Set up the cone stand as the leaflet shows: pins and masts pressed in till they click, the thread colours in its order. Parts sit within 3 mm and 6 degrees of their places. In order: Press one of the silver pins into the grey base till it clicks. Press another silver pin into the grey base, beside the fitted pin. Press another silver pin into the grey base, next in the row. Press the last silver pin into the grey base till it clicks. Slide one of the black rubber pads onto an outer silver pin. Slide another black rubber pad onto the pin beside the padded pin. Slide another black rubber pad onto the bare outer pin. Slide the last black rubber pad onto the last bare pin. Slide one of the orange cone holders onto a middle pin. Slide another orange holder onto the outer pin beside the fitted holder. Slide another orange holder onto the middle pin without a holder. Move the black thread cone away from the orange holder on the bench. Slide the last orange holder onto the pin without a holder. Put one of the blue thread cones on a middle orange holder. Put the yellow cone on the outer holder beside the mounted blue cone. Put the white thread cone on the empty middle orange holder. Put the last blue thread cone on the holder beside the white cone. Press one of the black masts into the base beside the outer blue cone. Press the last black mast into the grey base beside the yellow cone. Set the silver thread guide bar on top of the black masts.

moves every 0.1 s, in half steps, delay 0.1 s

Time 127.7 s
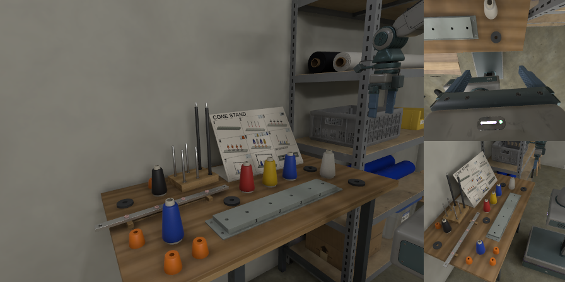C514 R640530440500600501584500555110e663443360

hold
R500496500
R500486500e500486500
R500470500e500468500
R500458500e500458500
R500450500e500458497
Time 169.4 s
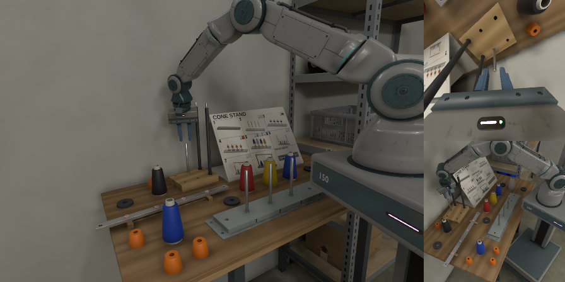C514 R472552482499597526400501492024e531455415

R502498499501500502500
hold
hold
hold
R500508503
R498518507
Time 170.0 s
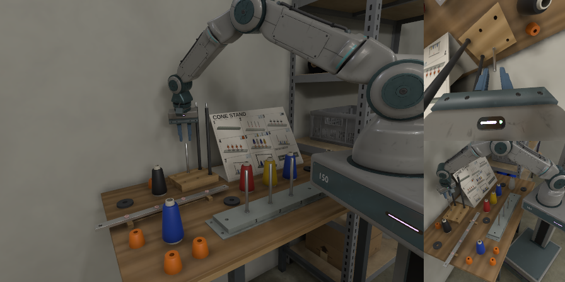C514 R472552482498597526400500492024e531455415

R498532511
R500540513
R500544513
R498542511
R499534508
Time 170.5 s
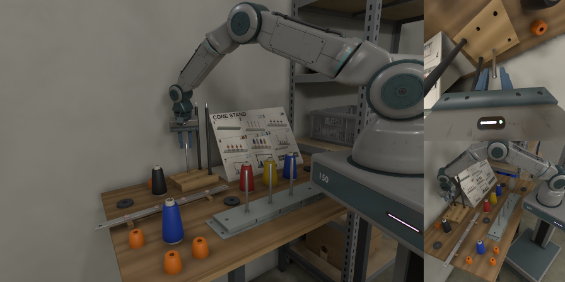C514 R472561485498597526400500492024e529461418

R501522504
R500510503
hold
hold
R502500499500500500476
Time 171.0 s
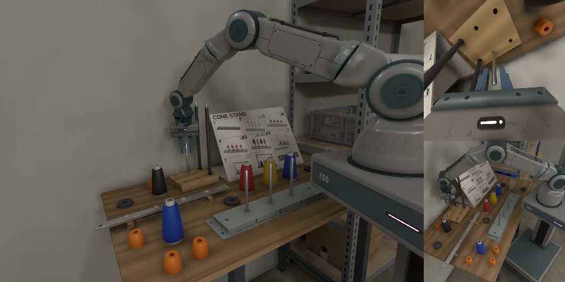C514 R471566487498597526400500492024e528465420

hold
hold
hold
R500498500
R500490500
R500480500
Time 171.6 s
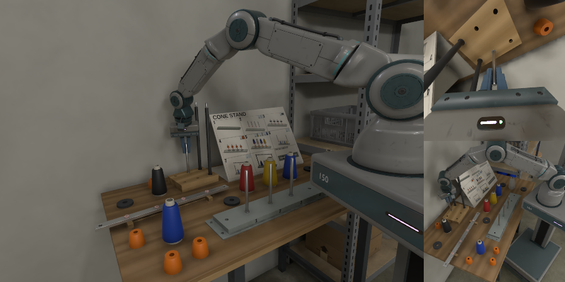C514 R472566486498597526400500492009e528464420

R500464500e503484490
R500454500
R500456500
R500466500
R498482501
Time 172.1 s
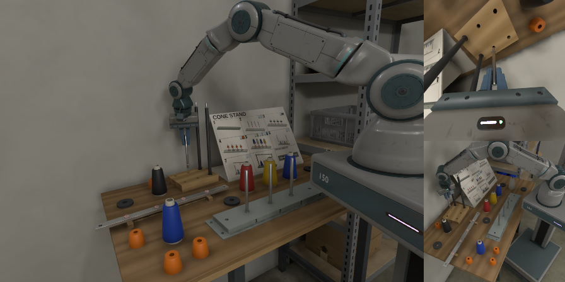C514 R472556486498597526400500492009e529460418

hold
hold
hold
R500494487499502498500
R502488469499506498500
R505480444499514498500
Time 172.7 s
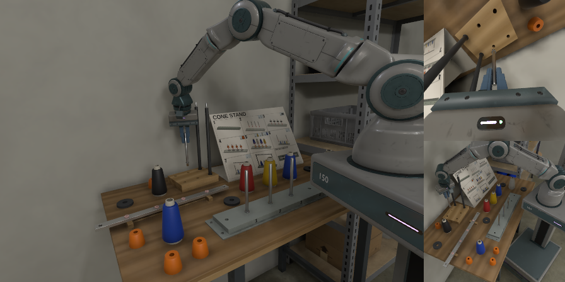C514 R471555486499597526400500492009e530459417

R514474422498524497500
R534476409498536497500
R554482409498546497500
R570486417498552497500
R582490426498554497500
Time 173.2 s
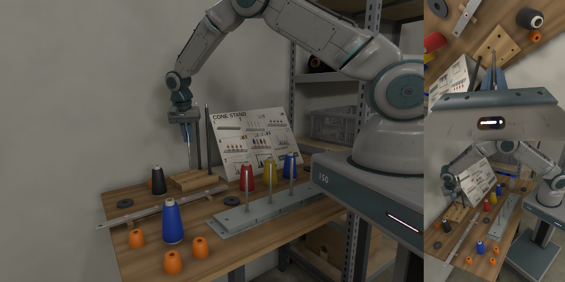C514 R478549465506597523402502519009e531447403

R592492436499556498500e524454449
R598492444499556498500e529456456
R600492450499556498500e534458465
R604496455500556500500e537462470
R607498462500556500500e538466477
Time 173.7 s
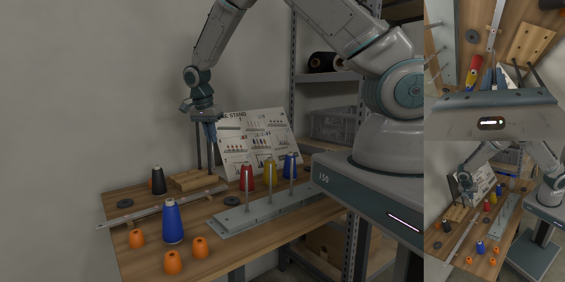C514 R502547448516597516423502564009e538434390

R608500467500554500500e537470482
R606504475499554498500
R608508481500554497500
R610510487502556499500
R609512488502554499500
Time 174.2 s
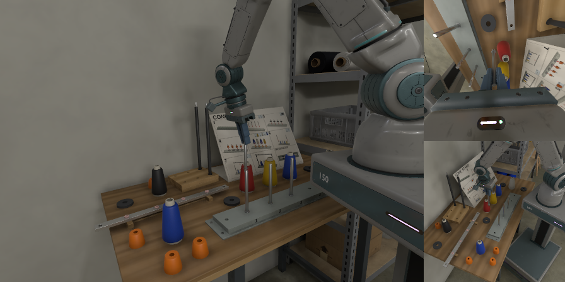C514 R531549440522597506465502594009e548426386

R608516494502554496500
R606518498502554496500
R606522501500554497500
R604522502500554497500
R595522504500550497500e500512543
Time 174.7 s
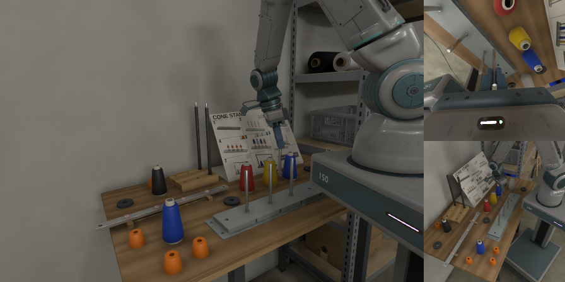C514 R560553439524597495515501599009e553425392

R582522503500544497500e500514543
R562516503500532497500
R542510503500522497500
R521504502
hold
